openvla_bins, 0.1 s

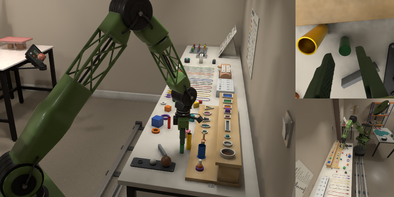R 164 204 1494, 1 92 38, -6 38 -92, 36. Base. Camera 826, 0 -92 -38

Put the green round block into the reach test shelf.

128 133 131 128 128 128 87 128 128 128
